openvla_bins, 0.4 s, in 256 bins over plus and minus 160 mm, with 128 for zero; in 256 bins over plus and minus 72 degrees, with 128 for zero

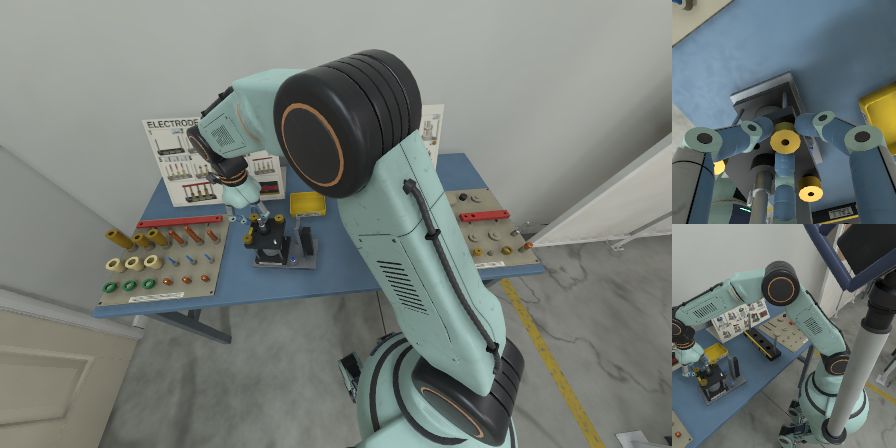R -235 -19 642, 0 58 81, 81 -48 34, 24, tips 0 -19 147, 19 8 146, -17 11 147. Base. Head -24 54. Camera 1520, 0 -58 -81

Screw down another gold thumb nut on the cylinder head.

128 128 128 128 128 128 65 128 123 128 130 131 128 125 129 128 128 128 128 128 128
